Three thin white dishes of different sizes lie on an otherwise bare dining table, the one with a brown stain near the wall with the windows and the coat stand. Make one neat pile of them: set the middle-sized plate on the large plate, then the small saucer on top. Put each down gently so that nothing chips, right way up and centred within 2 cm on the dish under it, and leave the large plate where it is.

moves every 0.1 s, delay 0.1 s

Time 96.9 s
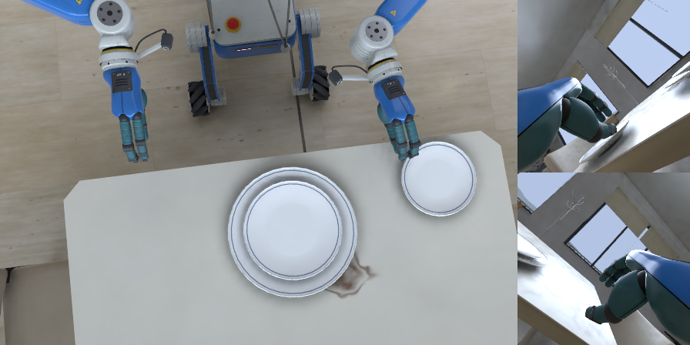C584 R451732286507571430509429430051t515514624i521580625m504580625e369702373 L571746286527555421478583551014t515468624i521439625m504439625e606744403

L512495509499496500500
R500498501 L519496514500494500500
L521498516500493500500
L519501515500494499500
L513502511500495499500
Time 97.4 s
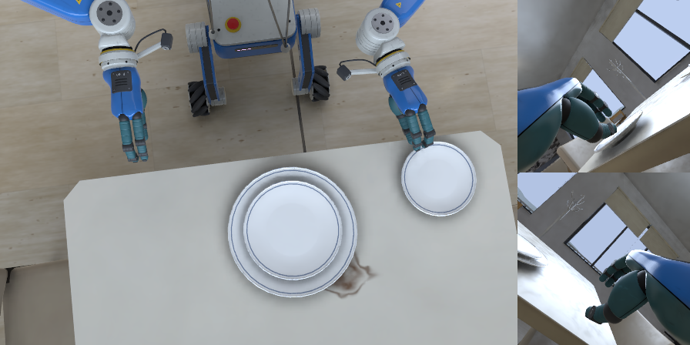C584 R451732286507571430509429430051t515514624i521580625m504580625e369702373 L579745291534555424474584549014t515468624i521439625m504439625e607744407

L507501506
hold
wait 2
L501504500
L501509499499500501500e500500499
L502510498e500501499
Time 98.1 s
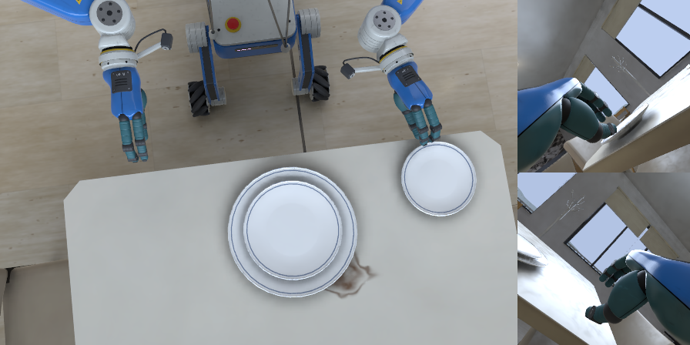C584 R451732286507571430509429430051t515514624i521580625m504580625e369702373 L582746293537555425473584548014t515468624i521439625m504439625e608744410

L503508496
L504504493
L505501490
L506499488
L506499488
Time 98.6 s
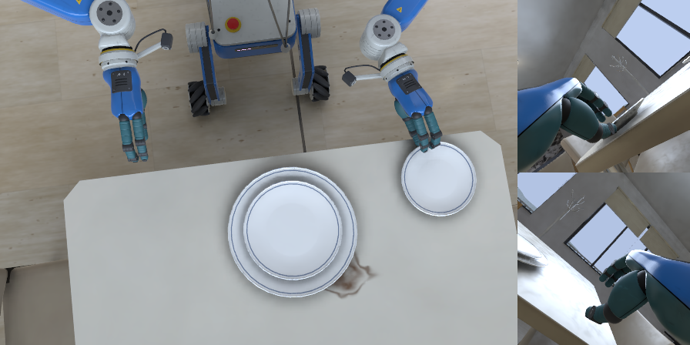C584 R451732286507571430509429430051t515514624i521580625m504580625e369702373 L583750290536554424473584547014t515468624i521439625m504439625e607744409

L507499488
L506498489
L502498496
L498498505
L496497511
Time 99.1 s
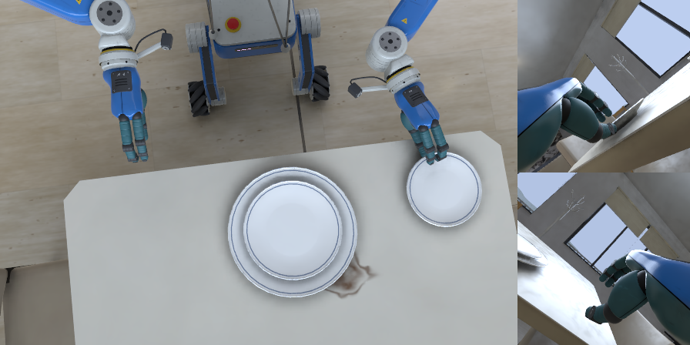C584 R451732286507571430509429430051t515514624i521580625m504580625e369702373 L586750284536554424473584547014t515468624i521439625m504439625e607744405

L496497512
L497497508
Le502497499
hold
hold
